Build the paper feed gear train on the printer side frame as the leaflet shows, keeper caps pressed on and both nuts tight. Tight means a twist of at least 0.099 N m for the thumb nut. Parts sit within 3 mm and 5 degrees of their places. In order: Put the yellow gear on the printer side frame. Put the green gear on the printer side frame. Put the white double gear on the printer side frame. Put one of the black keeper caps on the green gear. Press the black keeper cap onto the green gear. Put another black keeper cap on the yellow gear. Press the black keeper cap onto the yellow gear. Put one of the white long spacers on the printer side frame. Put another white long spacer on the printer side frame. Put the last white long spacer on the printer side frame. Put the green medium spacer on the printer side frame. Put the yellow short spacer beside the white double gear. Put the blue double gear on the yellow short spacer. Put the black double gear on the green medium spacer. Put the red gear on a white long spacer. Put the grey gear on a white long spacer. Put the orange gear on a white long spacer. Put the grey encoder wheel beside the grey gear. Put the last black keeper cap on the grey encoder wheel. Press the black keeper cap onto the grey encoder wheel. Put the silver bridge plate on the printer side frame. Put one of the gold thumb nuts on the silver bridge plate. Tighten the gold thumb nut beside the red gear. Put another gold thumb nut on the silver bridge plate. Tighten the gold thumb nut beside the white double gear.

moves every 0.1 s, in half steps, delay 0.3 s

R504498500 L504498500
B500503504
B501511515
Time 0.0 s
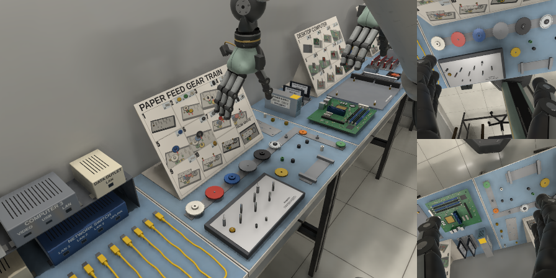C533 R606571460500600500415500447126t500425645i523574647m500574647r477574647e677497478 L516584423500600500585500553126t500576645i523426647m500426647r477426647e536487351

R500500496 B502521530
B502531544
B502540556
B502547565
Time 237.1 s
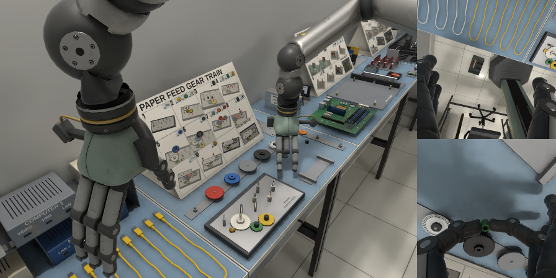C533 R550644448500600496495496400007t500486629i523582643m500510631r477587642e608537480 L469572319500600500549500587126t500576645i523426647m500426647r477426647e520475266

R495464482500490498500
R490468473500482498500
R484472463500476500500e465478488
R481480457498472500500
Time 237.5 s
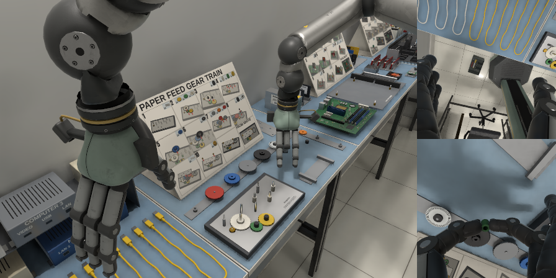C533 R549638446499600496496496400007t500486629i523582643m500510631r477587642e608535480 L469572319500600500549500587126t500576645i523426647m500426647r477426647e520475266

R481488455498468500500
R479492451498468500500
R477496451500468500500
R477498451500468500500
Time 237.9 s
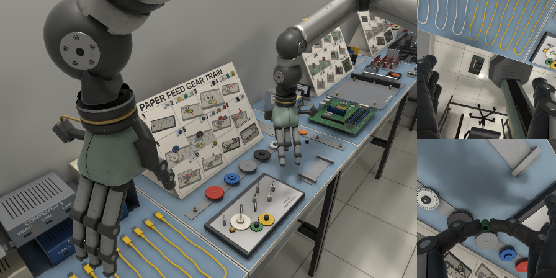C533 R546632439501600495513495401007t500486629i523582643m500510631r477586642e602531478 L469573319500600500549500587126t500576645i523426647m500426647r477426647e521475266

R479498449498468498500
R479498451498468498500
R477500451500468500500e446492469
R477498451500468502500
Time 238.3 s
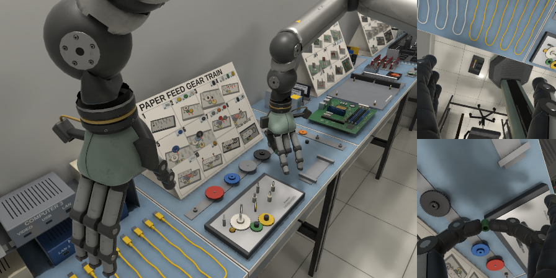C533 R540631429502600495537495407007t500486629i523582643m500510631r477586642e591530474 L469572319500600500549500587126t500576645i523426647m500426647r477426647e521475266

R479496449498468500500
R479498451498468500500
R477498453500468500500
R479498453500468500500
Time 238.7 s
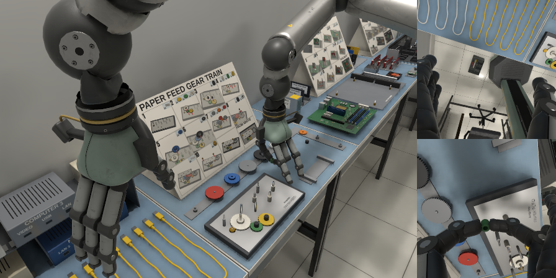C533 R535631419504600496558494418007t500486629i523582643m500510631r477586642e580528468 L469572319500600500549500587126t500576645i523426647m500426647r477426647e520475266

R479498453498468500500
R479498451498470500500
R477498453500472500500e457492455
R479500453500480500500
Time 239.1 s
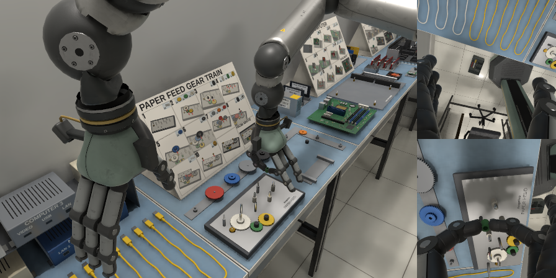C533 R529631407506600496578493437007t500486629i523582643m500510631r477586642e568528458 L469573319500600500549500587126t500576645i523426647m500426647r477426647e520475266

R479500453500488500500
R483504457m500494496
R486506463
R490512471
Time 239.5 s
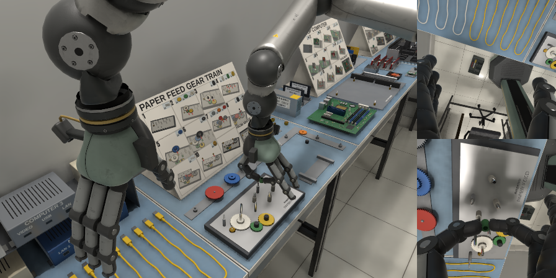C533 R525631398507600497587493451007t500486629i523582643m500510631r477586642e562527451 L469572319500600500549500587126t500576645i523426647m500426647r477426647e520475265

R495516478
R497520488
R498518494
R500514496
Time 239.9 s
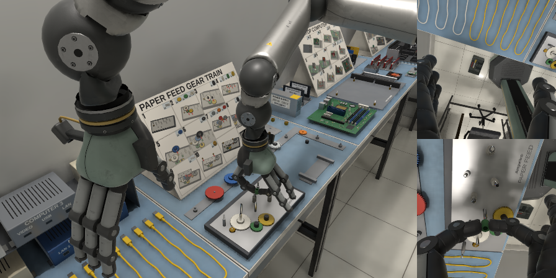C533 R521633390507600497588492453006t500486629i523582643m500510630r477586642e556529444 L468573319500600500549500587126t500576645i523426647m500426647r477426647e520475265

R502508498
hold
hold
hold
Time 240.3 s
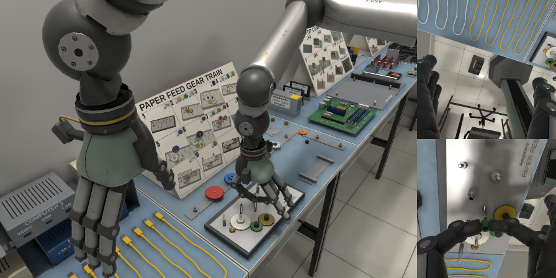C533 R520637387507600497588492453006t500485629i523582643m500510630r477586642e554532442 L469573319500600500549500587126t500576645i523426647m500426647r477426647e520475265

hold
hold
R504498502
hold
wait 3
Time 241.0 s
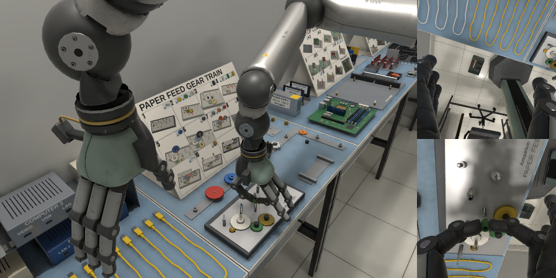C533 R520637387507600497588492453006t500485629i523582643m500510630r477586642e554532443 L469573319500600500549500587126t500576645i523426647m500426647r477426647e520475265

R504500502500498500500
hold
R504502504
hold
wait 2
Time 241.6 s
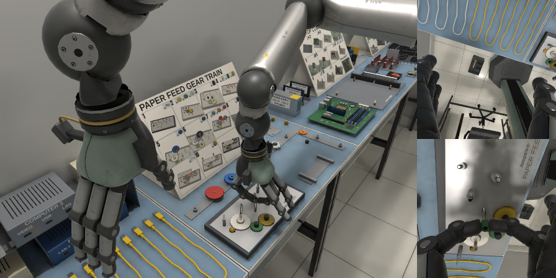C533 R520638388507600497588492454006t500485629i523582643m500510630r477586642e554532443 L469573319500600500549500587126t500576645i523426647m500426647r477426647e520475265

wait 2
R502500500
hold
R504502500
hold
R502502500
R502502500
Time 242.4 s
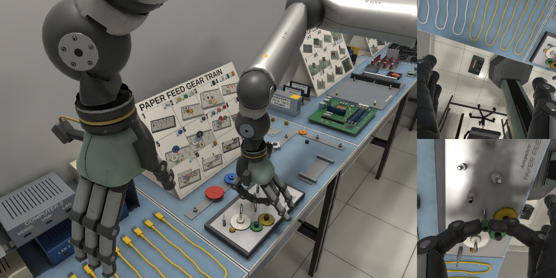C533 R520638388507600497588492454006t500485629i523582643m500510630r477586642e554533443 L469573319500600500549500587126t500576645i523426647m500426647r477426647e520475265

R502504500
R502506502
R502506502
R502504502
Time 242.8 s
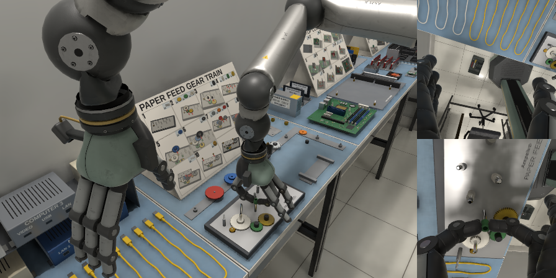C533 R520639388507600497588492454006t500485629i523582643m500510630r477586642e554533443 L469573319500600500549500587126t500576645i523426647m500426647r477426647e520475265

R502504500
R502506500
R502506500
R502504500
